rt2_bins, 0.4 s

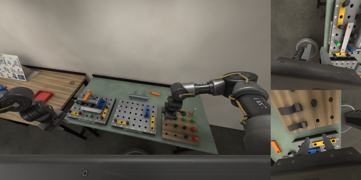R 402 -227 145, 0 0 -100, -98 19 0, 44. L 310 449 227, 0 0 -100, 91 -42 0, 32. Base. Head 0 51. Camera 127 -1 812, 63 0 -78, 0 -100 0

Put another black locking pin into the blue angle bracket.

0 104 64 113 128 128 128 153 128 128 128 128 128 128 181 128 128 128 128 128
